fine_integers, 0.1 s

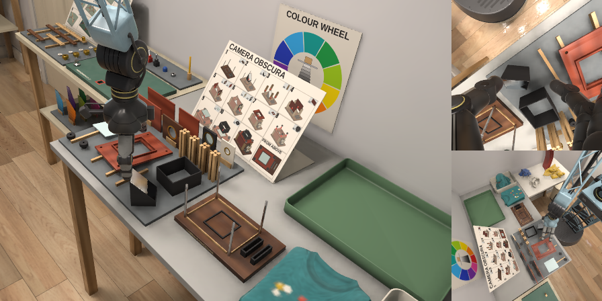R 512 -53 127, 0 0 -100, 64 77 0, 75, tips 0 -51 176, 30 122 159, 0 48 178, -30 122 159. Camera 55 -749 768, 62 52 -59, 69 -72 10
51168,-5294,12705,-10679,-29516,-27,7526,0,-5068,17596,3034,12219,15925,0,4788,17819,-3034,12217,15927

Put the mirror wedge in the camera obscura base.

51143,-5248,12750,-10757,-29505,-18,7488,0,-5028,17595,3034,12618,15526,0,4774,17799,-3034,12616,15527
